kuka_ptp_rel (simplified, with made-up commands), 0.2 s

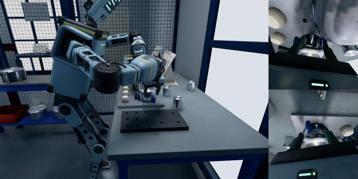R joints 82 56 -67 108 92 -81 121, 446 -233 79, -7 34 -94, -96 -27 -3, 71. L joints 120 3 -114 101 -95 46 26, 411 -108 77, 12 -34 -93, 96 27 2, 71. Torso joints 461. Base. Camera 313 -1042 406, 3 94 -34, 100 -4 -1

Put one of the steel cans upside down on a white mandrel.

R: PTP_REL {A1 0.14, A2 0.08, A3 0.10, A4 -0.08, A5 0.18, A6 -0.18, A7 -0.12}
L: PTP_REL {A1 0.20, A2 0.27, A3 0.06, A4 0.38, A5 0.05, A6 0.08, A7 0.06}
